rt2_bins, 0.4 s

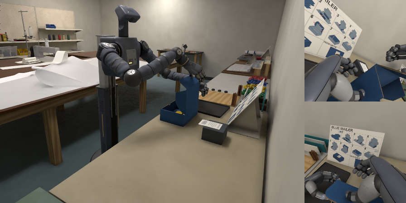R 603 4 1078, 2 57 -82, 100 -3 0, 46, tips 16 17 125, 21 78 125, 4 78 125, -12 78 122, -28 81 109. L 604 88 972, -9 -98 -18, -100 9 -1, 47, tips 15 -16 124, 21 -78 125, 4 -78 125, -12 -78 122, -28 -80 109. Base. Camera 890 -1236 1347, -41 85 -34, 90 44 3

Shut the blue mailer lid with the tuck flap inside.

0 128 128 128 128 128 128 130 128 128 128 128 128 128 128 128 128 128 128 128 128 128 128 127 114 128 128 128 128 130 128 128 128 128 128 128 128 128 128 128 128 128 128 128 128 128 128 128
